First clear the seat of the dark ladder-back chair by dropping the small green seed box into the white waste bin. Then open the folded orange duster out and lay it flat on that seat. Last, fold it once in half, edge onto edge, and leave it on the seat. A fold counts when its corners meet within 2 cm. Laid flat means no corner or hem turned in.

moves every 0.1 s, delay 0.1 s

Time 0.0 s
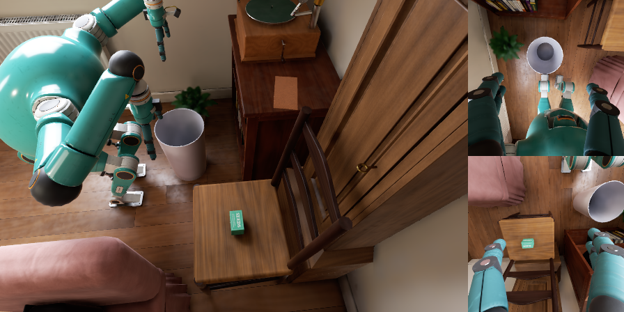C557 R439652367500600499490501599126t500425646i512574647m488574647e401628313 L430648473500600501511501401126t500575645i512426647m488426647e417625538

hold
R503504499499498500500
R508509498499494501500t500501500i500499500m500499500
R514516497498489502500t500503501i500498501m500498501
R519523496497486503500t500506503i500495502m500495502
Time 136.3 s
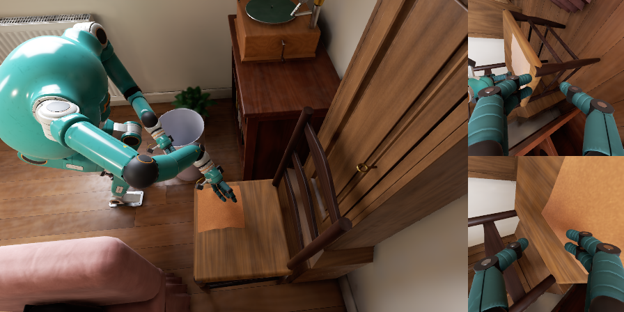C557 R490740355557564449452576543057t500463646i512538647m488537647e429653333 L434750400550557435465582545044t500531645i512470647m488470647e366736501

R467473489499491500500m500499500
R475479491499493500500
R482485493500495500500
R491493497
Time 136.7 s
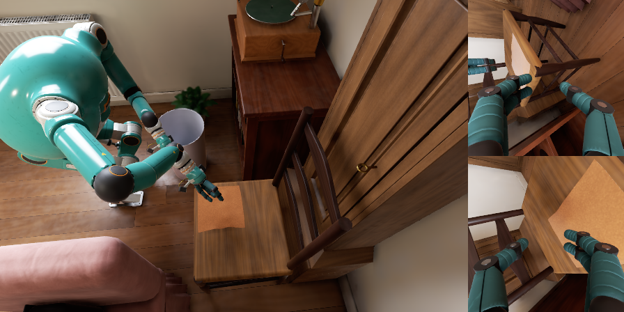C557 R477730352562564456447576537056t500463646i512536647m488536647e419646321 L434750400550557435465582545044t500531645i512470647m488470647e366736501

R497498499500499500500
hold
hold
Re503495503
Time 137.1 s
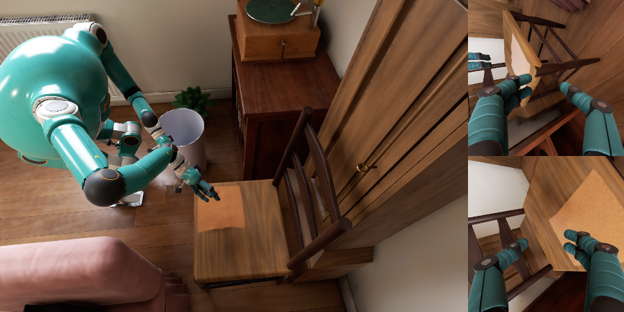C557 R476729351563565457447576536056t500463646i512536647m488536647e418646321 L434750400550557435465582545044t500531645i512470647m488470647e366736500

Re506491507 Le503499502
Re507488508
Re507488509
Re508488509
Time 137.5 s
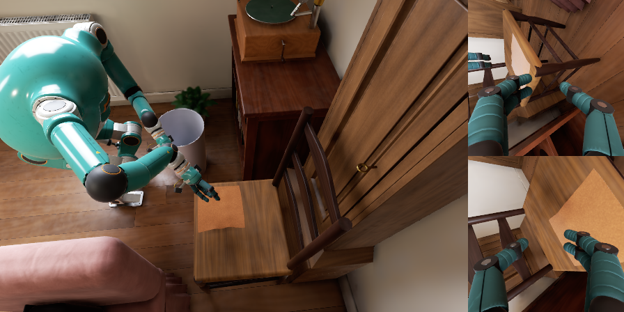C557 R476729351563564457447576536056t500463646i512536647m488536647e420641324 L434751400550558436465582545044t500531645i512470647m488470647e366736501

hold
hold
R500500500
hold
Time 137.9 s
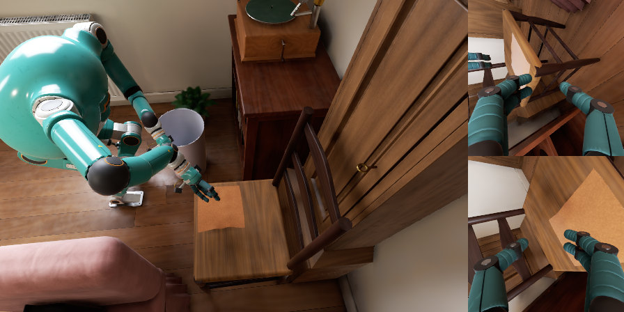C557 R476729351563565457447576536056t500463646i512536647m488536647e421639325 L434750400550557435465582545044t500531645i512470647m488470647e366736501

hold
R501509498
R501519496e503516501
R502528495e503523499
R502533493e504526501
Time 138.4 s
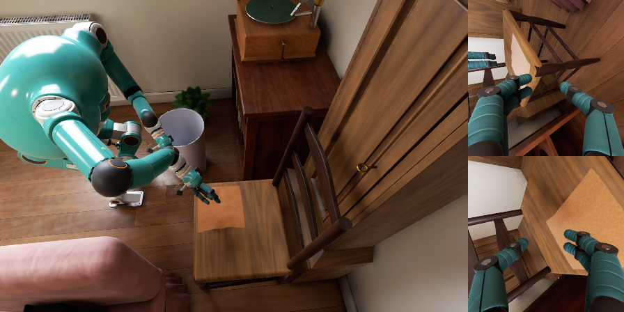C557 R476736350563565457447576536056t500463646i512536647m488536647e422645325 L434750400550558436465582545044t500531645i512470647m488470647e366736501

R502532493
R502527495
R501520497
R500515499
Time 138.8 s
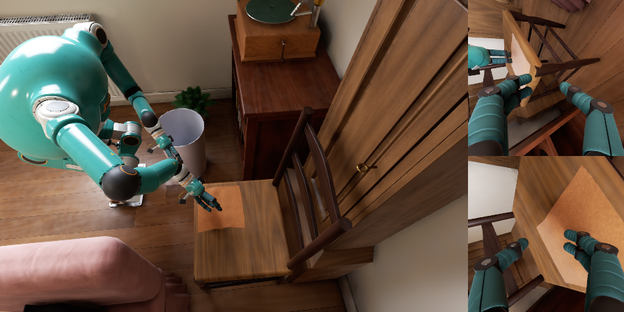C557 R477748347563564457447577536056t500463646i512536647m488536647e425653327 L434750400550557436465582545044t500531645i512470647m488470647e366736501

R500511499
R500510500
R500510500
R500510501
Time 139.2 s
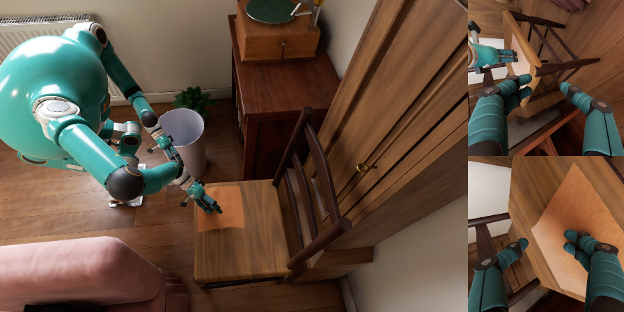C557 R477752347563564457447576536056t500463646i512536647m488536647e426656328 L434750400550557435465582545044t500531645i512470647m488470647e366736501

R500506500
hold
hold
R498502500i500503500m500502500
R495502500
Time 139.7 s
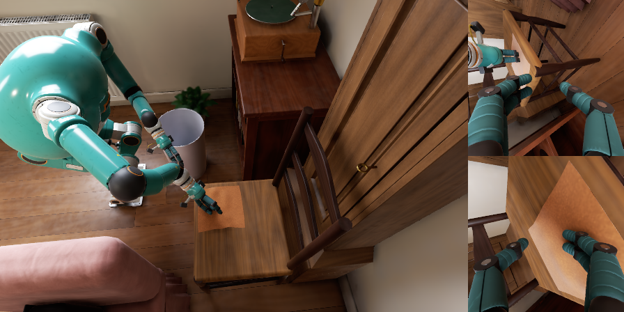C557 R477753347563565457447576536054t500463646i512534647m488534646e426657329 L434750400550557435465582545044t500531645i512470647m488470647e366736501

R492502500i500504500m500503500
R488502500499501500500i500505500
R486502501
R485502501500501500500i500506500m500504500
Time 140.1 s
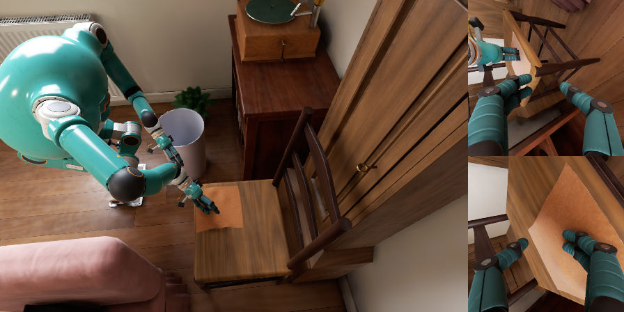C557 R473753348563564456447577536054t500463646i512534646m488534646e426657328 L434750400550557435465582545044t500531645i512470647m488470647e366736501

R486502501m500504501
R487502500
R489503500i500506501m500504501e501501502
R492503499
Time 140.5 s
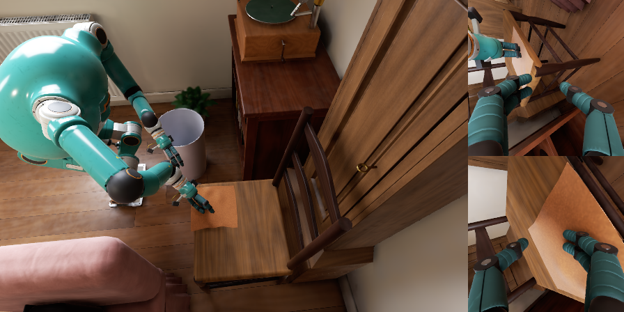C557 R468753348563564456448577537054t500463646i512534646m488535647e425657328 L434750400550557435465582545044t500531645i512470647m488470647e366736501

Ri500507501m500505500
R497503499
hold
Ri500508500m500505500
Rm500506500
R496503499
R494503499i500508500
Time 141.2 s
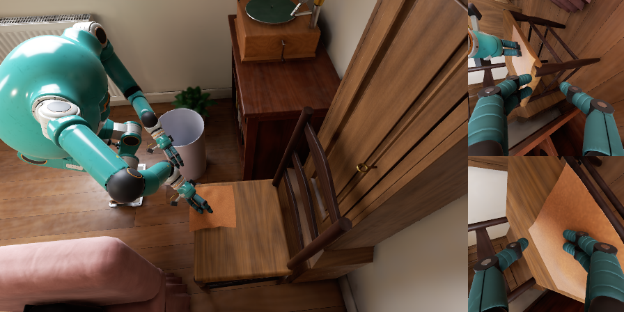C557 R467753348563564456448577537055t500463646i512535647m488535646e425657328 L434750400550557435465582545044t500531645i512470647m488470647e366735501

R494503499i500508500
R495503499
Ri500509500
R497502499
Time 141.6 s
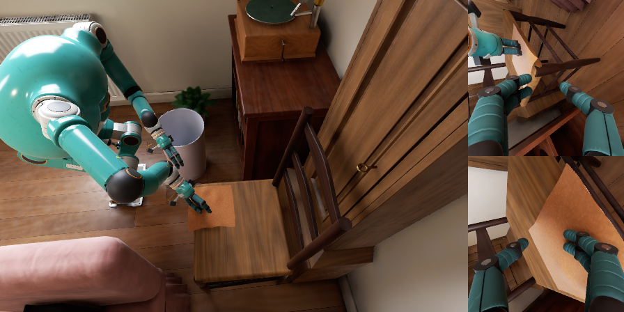C557 R466753348563564456448577537055t500463646i512535646m488536646e425657327 L434750400550557435465582545044t500531645i512470647m488470647e366735501

R498495499
R497487498t500501500i500504501m500502501
R491484495499500499500t500504500i500495500m500495500
R482488491498499498500t500503500i500497500m500497500 L500500498
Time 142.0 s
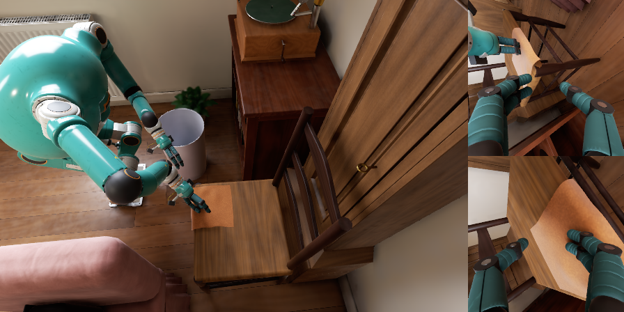C557 R465750348563564456447576537060t500463646i512541647m488539647e423654325 L434750400550557435465582545044t500531645i512470647m488470647e366735501

R471497486498498497500i500495500m500495500e482504482 L503503491
R463503482498497496500t500503500i500495500m500495500 L508507483
R459505480497496496500t500503500m500495500e477512481 L511509477
R461507481497496496500t500503500i500495500m500496500e479513484 L512510474
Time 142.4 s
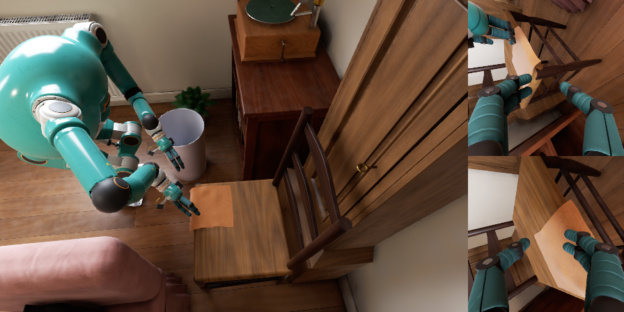C557 R452748342567560457449580533050t500467646i512535647m488533647e414657317 L436752395550557435465582545044t500531645i512470647m488470647e369735495

R474516487t500503500i500498500 L512511473
R488524494499499499500t500507499i500495499m500495499 L512511474
R497526499t500501500i500498500m500499500 L511509477
R499522500t500499500 L508507482
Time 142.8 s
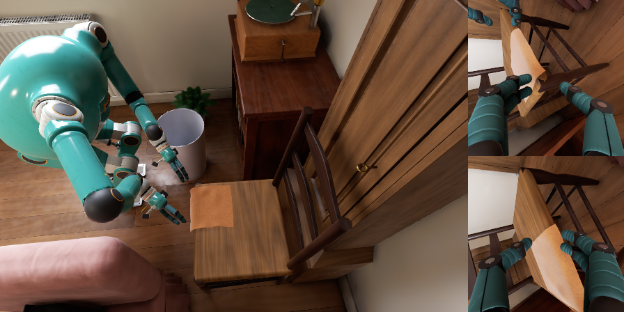C557 R442756337570557457451582529041t500472645i512530646m488529646e413665317 L441757384550558436465582545044t500531645i512470647m488470647e373732485

R500512500 L504504490
R500504500
hold
hold
R503504499t500497500i500502500m500502500 L502504498t500504500i500496500m500496500
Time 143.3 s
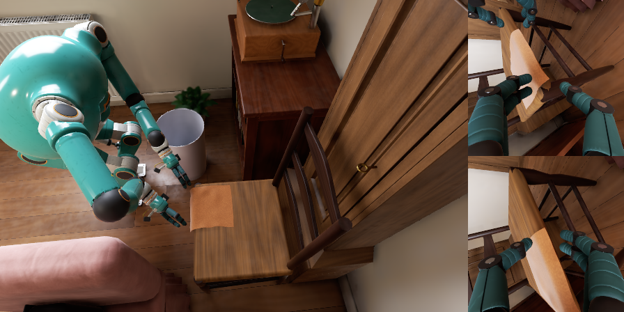C557 R442760337570557457451582529043t500469645i512530647m488530647e414668318 L443758380551557436465582545044t500531645i512470647m488470647e374732482

R507507497t500496500i500504500m500504500 L505508494
R511507494t500496500 L509508489t500507500i500493500m500493500
R514506492 L511506485i500495500m500495500
R517504491 L514505482
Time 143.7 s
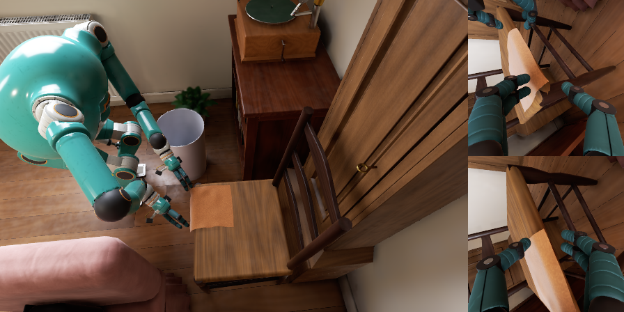C557 R446763335570557457451582529050t500466645i512533647m488533647e414668319 L446761377551557436465582545053t500536645i512465647m488466647e377730478

R519502492 L516503481
R516501494 L515501484
R512500495 L511500488
R507499497 L507499492
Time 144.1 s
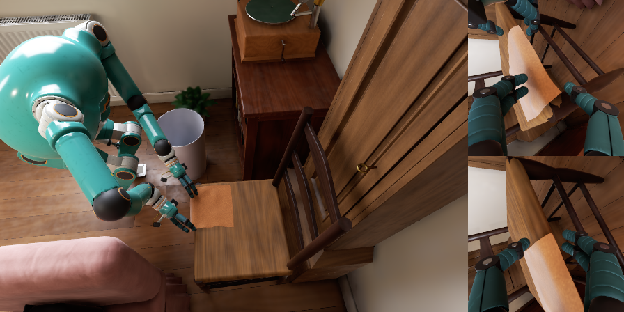C557 R453764332570557457451582529051t500465645i512534647m488533647e414666318 L452762370551557436465582545058t500538645i512463646m488463646e382725471

R504497499 L504498495
R500495500 L501495498
R498493500t500501500i500499500 L499492499t500497500i500503500m500503500
R496492500t500504499i500497499m500496499 L496492501t500496500
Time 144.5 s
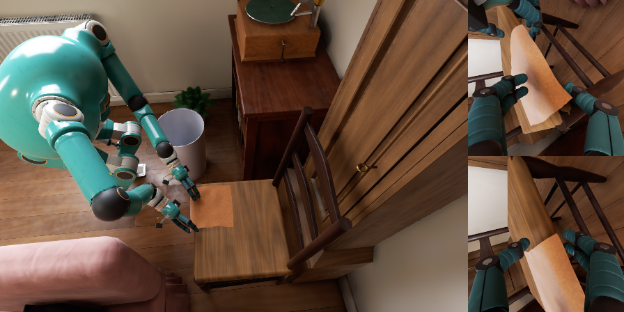C557 R454762332570557457451582529051t500465645i512534647m488534647e414665317 L453760368551557436465582545058t500538645i512463646m488463646e383724469

R494492500t500508499i500494499m500493499e499493498 L494492501t500497500
R493492500t500503500i500497500m500497500 L494492501t500496500i500503500m500503500
R495492500t500504500i500497500m500497500 L495491501t500489498i500508499m500508499
R498493500t500509498i500492499m500493499 L496493501t500495500i500505500m500505500
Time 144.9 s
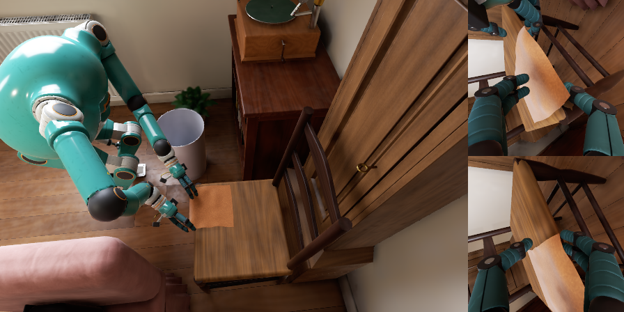C557 R451759332570557457451582529042t500471645i512530646m488530646e413662316 L451757368551557436465582545051t500534645i512466647m488467647e382725470

R501495501t500500501i500500501m500499500 L498495501t500496500i500505500m500505500
R505497501t500504500i500496500m500496500 L501497502i500500501m500500501
R507499501t500497502i500500501m500500501 L503499502t500494499i500504499m500504499
R505500501 L503500501t500499500i500503500m500502500
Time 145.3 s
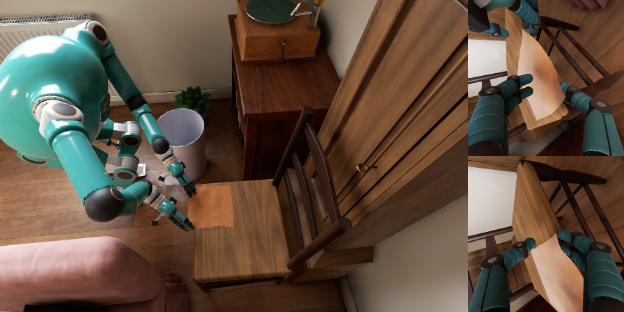C557 R452757332570557457451582529035t500474645i512527646m488526646e412661316 L450755369551557436465582545040t500528645i512471647m488471647e382725471

Lt500496499i500504499m500504499
Rt500499500 Lt500502501i500501501m500501501
hold
Lt500502501
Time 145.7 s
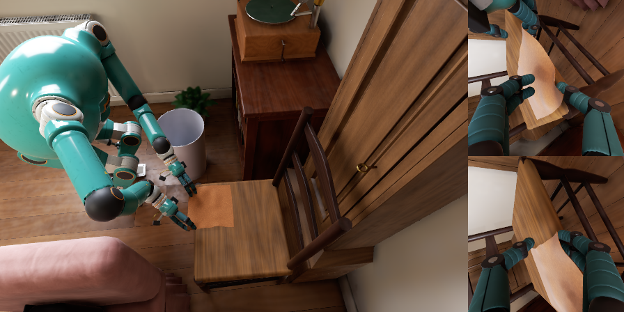C557 R453757332570557457451582529036t500473646i512526647m488526647e413661316 L451755369551557436465582545035t500526645i512474647m488474647e382725471

hold
Rt500503500i500497500m500497500 Lt500497500i500503500m500503500
R502499501t500504499i500497499 L502500501t500497499i500503499m500503499
R503499502t500509498i500494499m500494499 L503500501t500498500i500502500m500502500
R503500503t500513496i500490497m500489497 L502502502t500495500i500506500m500506500
R502502504t500513495i500490497m500487496 L500504503t500493500i500507500m500507500
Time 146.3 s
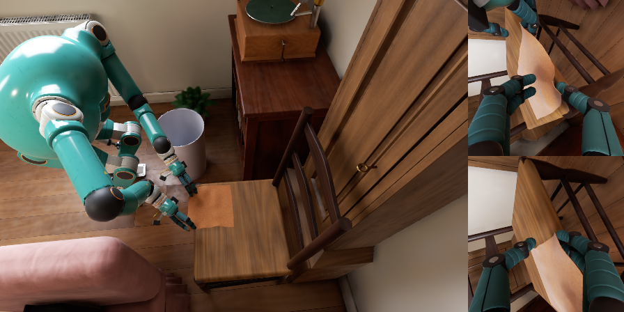C557 R453757332569558457450582529029t500478645i512522646m488526647e413661316 L452755369551557436465582545031t500525645i512476647m488476647e382725471

R501504505t500510497i500491498m500487497 L499505504t500488500i500512500m500512500
R500504504t500506498i500494499m500488497 L498505503t500498499i500502499m500502499
R500504503t500504500i500496500m500490498 L498505503t500493498i500506498m500506498
R500503503t500505499i500495499m500489498 L498504502t500488495i500510496m500510496
